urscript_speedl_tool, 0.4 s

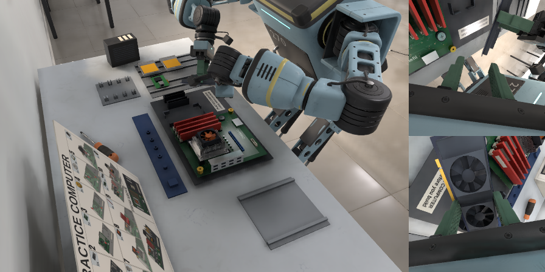R -19 630 993, -9 79 -60, -21 -61 -77, 54. L 47 564 864, 2 71 70, 1 -70 71, 42. Base. Camera 732, -1 66 75, 100 2 0

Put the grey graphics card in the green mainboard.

speedl(in_tool([0.028, 0.056, 0.037, -0.17, 0.10, -0.29]), a=5) # right
rq_move(163) # right
speedl(in_tool([0.038, 0.014, 0.056, -0.04, 0.00, 0.01]), a=5) # left
rq_move(159) # left
set_base([0.000, 0.000, 0.000])
